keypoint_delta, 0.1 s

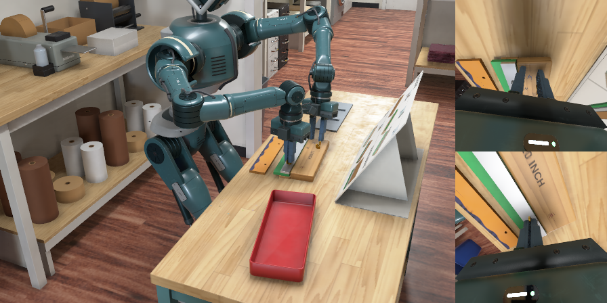R 168 715 1328, 0 100 0, 78 0 -63, 2. L 275 721 1483, -8 98 -19, 81 -5 -59, 23. Base. Camera 760, -1 46 89, 100 3 0

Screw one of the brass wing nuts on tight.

R501500500508500501491500498 L500505501504500497497500502 B500500500
